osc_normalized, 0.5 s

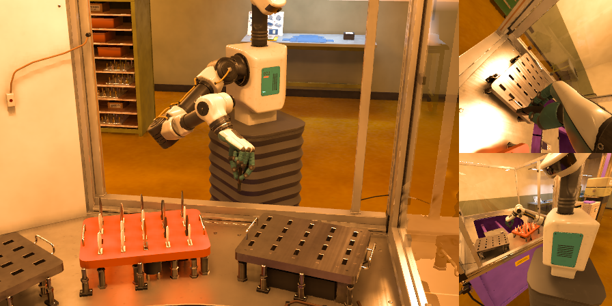R 489 -409 249, 21 -22 -95, 78 63 3, 2, tips 15 38 124, 24 54 126, 6 56 125, -10 42 56, -22 42 51. Base. Camera 1758 -1218 879, -80 49 -35, 52 85 0

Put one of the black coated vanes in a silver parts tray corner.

[0.130, 0.487, -0.199, 0.016, -0.019, -0.345, 1.00, 0.000, 0.000, 0.000, 0.000, 0.000, 0.000, 0.000, 0.000, 0.000, 0.000, 0.000, 0.000, 0.000, 0.000, 0.000, 0.000, 0.000, 0.000]
